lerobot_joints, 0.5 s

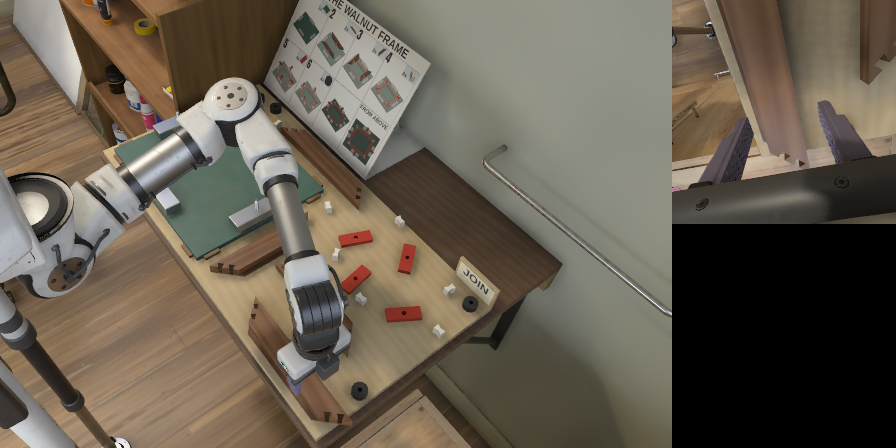R joints -12 104 95 122 81 79 -21, 516 -305 69, 0 1 -100, 100 5 0, 62. Torso joints 687. Base. Camera 260 -658 1028, 39 49 -78, 82 -58 5
{"j1.pos": -12.4, "j2.pos": 103.5, "j3.pos": 95.2, "j4.pos": 121.6, "j5.pos": 80.9, "j6.pos": 79.0, "j7.pos": -20.5, "grip.pos": 57, "t1.pos": 687.2, "forward.pos": 0.0, "left.pos": 0.0, "turn_left.pos": 0.0}

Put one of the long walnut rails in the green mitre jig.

{"j1.pos": -8.0, "j2.pos": 103.2, "j3.pos": 95.5, "j4.pos": 118.6, "j5.pos": 81.2, "j6.pos": 78.8, "j7.pos": -21.5, "grip.pos": 57, "t1.pos": 687.2, "forward.pos": 0.0, "left.pos": 0.0, "turn_left.pos": 0.0}
